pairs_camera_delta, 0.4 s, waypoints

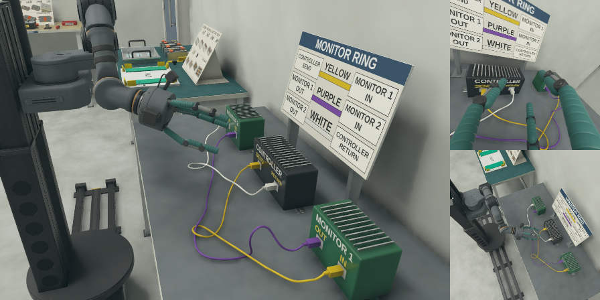R -10 -47 880, 94 33 -5, 15 -55 -82, 85. Base. Camera 560, 0 -89 -45

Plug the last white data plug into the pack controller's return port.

done
